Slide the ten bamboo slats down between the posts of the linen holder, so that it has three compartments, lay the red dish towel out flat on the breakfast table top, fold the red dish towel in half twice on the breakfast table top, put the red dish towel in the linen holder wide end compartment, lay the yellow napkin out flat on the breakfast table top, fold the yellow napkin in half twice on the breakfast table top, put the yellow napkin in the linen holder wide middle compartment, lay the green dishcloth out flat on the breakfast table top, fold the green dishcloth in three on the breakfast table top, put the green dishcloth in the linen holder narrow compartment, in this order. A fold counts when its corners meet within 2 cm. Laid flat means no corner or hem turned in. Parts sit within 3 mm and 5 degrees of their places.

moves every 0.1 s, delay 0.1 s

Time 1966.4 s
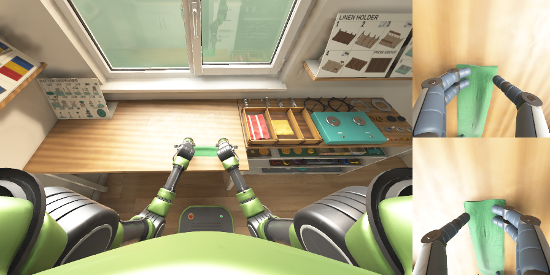C558 R524708357500597524497524403039t500471645i512527646m488527646e554654245 L471708358499597524497476597039t500529645i512473646m488473647e444654246 E500558

R501479499499500500500i500502500m500501500 L500479499499500500500i500499500m500499500
R500476500497500500500i500499500m500499500 L500477499497500500500i500501500
R500476501495500500500 L500477500495500500500m500501500
R500478502495500500500 L500480500495500500500
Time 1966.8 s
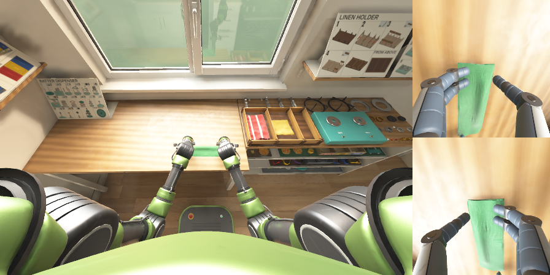C558 R525704356500597524497524403041t500471645i512530647m488529647e554654245 L471704357499597524497476597041t500529645i512471647m488471647e443654245 E500558

R501482501495500500500 L500483500495500500500
L500488500
hold
R500497499 L500497498
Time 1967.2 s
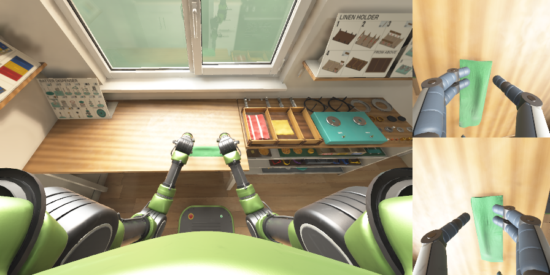C558 R525697357500598518496518402040t500471645i512528647m488528647e553654248 L471697357499598518497482598040t500529645i512472647m488472647e444654248 E500558

hold
hold
hold
R498500499499504500500t500492500i500508500m500508500 L495497496500499499500
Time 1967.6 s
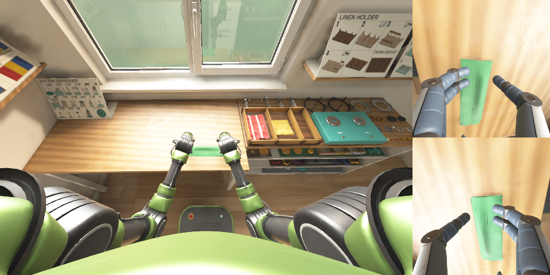C558 R525696357500598517496517402040t500471645i512528647m488528647e553654249 L471697357499598518497482598040t500529645i512472647m488472647e445654249 E500558

R495500499498509501500t500484500i500516500m500516500 L490495492501498499500
R491498499497516501500t500477500i500523500m500523500 L483492487502497498500
R488497500496521501500t500474500i500526499m500526499 L478490482503497498500
R487496501496524502500t500474500i500527499m500527499 L474489479503496498500
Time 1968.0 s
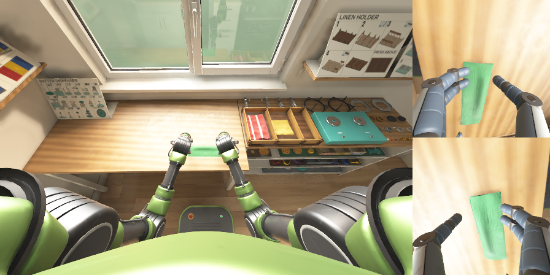C558 R523696357501599515486515402077t500452646i512546648m488546648e552654250 L468695355500598519495481598040t500529645i512472647m488472647e444654246 E500558

R487497501495525502500t500480500i500519500m500520500 L472489478503496498500
R487497501495526502500t500488500i500513500m500512500 L473490478503496498500
R488498501495526502500t500493499i500507499m500507499 L474492479503496498500
R488499501495526502500 L477493478503496498500
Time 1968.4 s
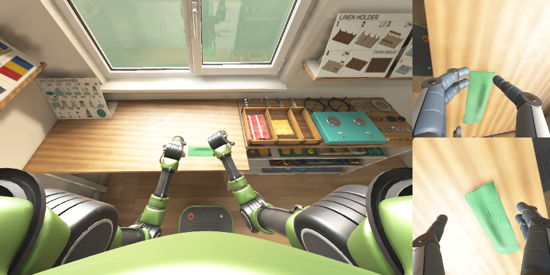C558 R519696357502600509460509409126t500428646i512571647m488571647e548654258 L460692348502598522490478597040t500529645i512472647m488472647e442654237 E500558

R487499501495526502500 L478495478504495498500
R487499500496525502500i500501500m500501500 L478496477504495498500
R486500499497525501500t500499500 L478497476504496498500
R486501497498524501500 L477498474504496499500
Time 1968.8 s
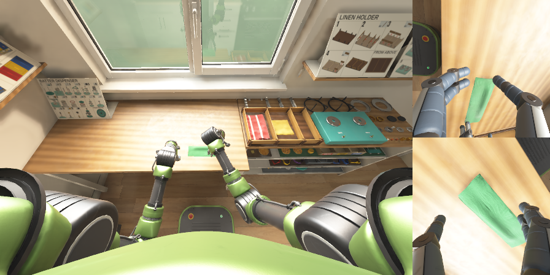C558 R515696357502600504436504423126t500425645i512574646m488574646e544652265 L452690342503597526485475596040t500529645i512472647m488472647e441653227 E500558

R486502497499524501500 L478499473504496499500
R486503496499523501500 L480500473504496499500
R487503496499523501500 L483500475504496499500
R487504497499523501500 L487500480503497499500
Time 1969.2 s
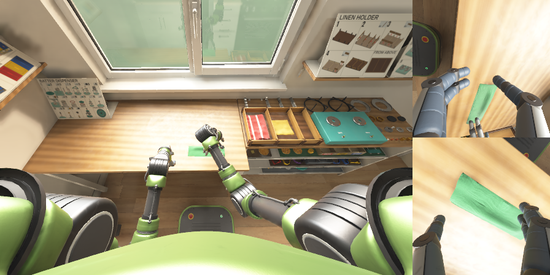C558 R511697357501600502418502443126t500425645i512574646m488574646e539650271 L446690334504595530481471594040t500529645i512472647m488472647e441650216 E500558

R487505497499523501500 L491500486503497500500
R487506498499523501500 L495500492502498500500
R488507498499523501500
R489507498499523501500
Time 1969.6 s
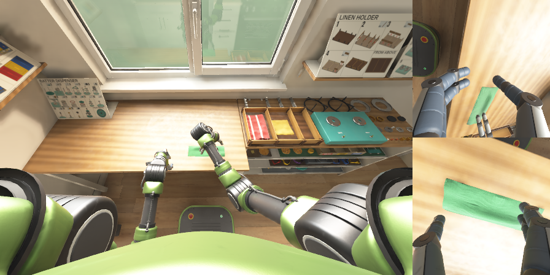C558 R507698356501600501407501462126t500425645i512574646m488574646e536648275 L443690330503594533478469592040t500529645i512472647m488472647e443647209 E500558

R490506498499523501500 L500499498
R492507498500522501500
R493507499500519501500
R495510499500514501500
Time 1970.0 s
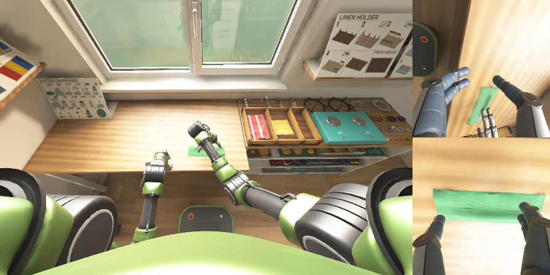C558 R503701356500600500401500489126t500425645i512574646m488574646e532645280 L442690329503594533477468592040t500529645i512472647m488472647e443647208 E500558

R495511499500509501500
R497511499500506501500
R498509499
R499506499
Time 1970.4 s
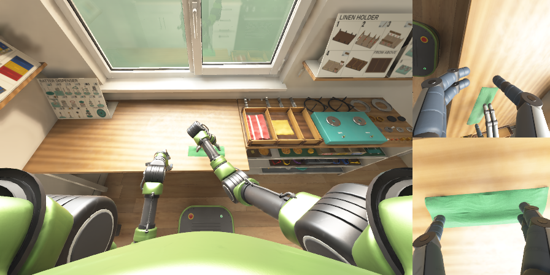C558 R502704356499600500400499500126t500425645i512574646m488574646e531644282 L442690329503594533477468592040t500529645i512472647m488472647e443647208 E500558

hold
R501501499500500500500
hold
hold
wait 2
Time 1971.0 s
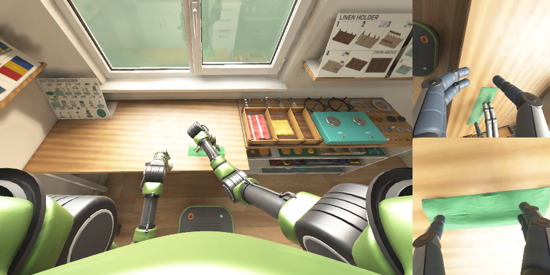C558 R502706356499600500400499501126t500425645i512574646m488574646e531644283 L442690329503594533477468592040t500529645i512472647m488472647e443647208 E500558

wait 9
R500502499
R500506499
R500510499
R500512499
R500511499
